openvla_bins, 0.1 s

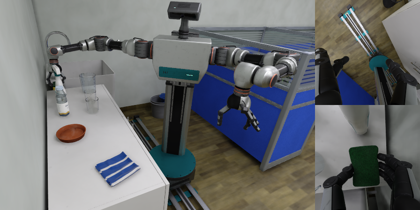R -744 -154 1468, 1 97 23, -90 11 -42, 51, tips 0 -37 145, 23 31 147, 0 32 147, -23 31 147. L 330 85 869, -5 89 46, -98 -14 16, 91, tips 0 56 145, 23 -98 133, 0 -53 147, -23 -102 129. Base. Camera 663, 5 -89 -46

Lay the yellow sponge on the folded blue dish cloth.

135 114 129 128 128 128 73 128 128 128 128 128 128 128 128 128 128 128 128 128 128 128 128 128 128 185 128 128 128 128 128 128 128 128 128 128 128 128 128 128 128
